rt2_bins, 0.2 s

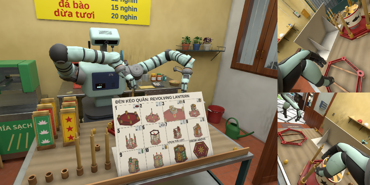R 344 104 216, -2 28 -96, 96 26 6, 17, tips 13 19 104, 13 60 105, 5 36 62. L 420 412 186, 0 0 -100, -82 57 0, 40, tips 13 -13 104, 18 -66 105, 4 -66 105. Base. Camera 1193 -221 510, -87 37 -33, 39 92 3

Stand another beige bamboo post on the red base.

0 133 119 148 128 128 125 200 128 128 128 128 128 128 128 128 128 128 128 128 128 128 128 127 128 128 128 128 128 128 128 128 128 128 128 128
